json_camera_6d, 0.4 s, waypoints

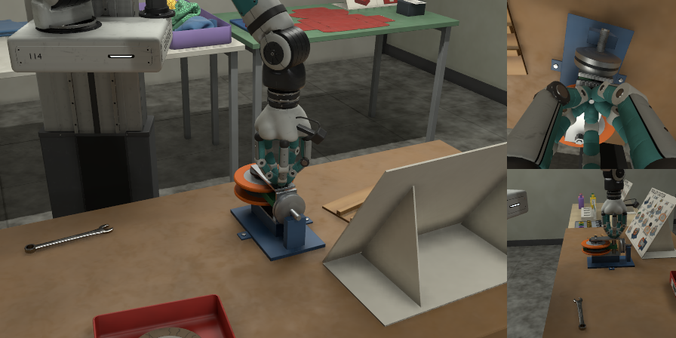R 54 14 1166, -1 90 45, -96 -13 24, 8, tips 0 -12 146, 11 -4 146, 7 9 146, -7 9 147, -11 -3 147. Camera 664, 1 -89 -45
{"arm": {"position": [0.054, 0.014, 1.166], "rotation": [-0.276, 0.427, -0.861, -0.961, -0.128, 0.245], "gripper": 0.008, "thumb": [0.000, -0.012, 0.146], "index": [0.011, -0.004, 0.146], "middle": [0.007, 0.009, 0.146], "ring": [-0.007, 0.009, 0.147], "little": [-0.011, -0.003, 0.147]}}

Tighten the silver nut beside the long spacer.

{"arm": {"position": [0.054, 0.013, 1.166], "rotation": [-0.278, 0.427, -0.861, -0.961, -0.128, 0.246], "gripper": 0.000, "thumb": [0.000, -0.009, 0.144], "index": [0.006, -0.002, 0.143], "middle": [0.003, 0.004, 0.142], "ring": [-0.002, 0.003, 0.143], "little": [-0.005, -0.002, 0.142]}}
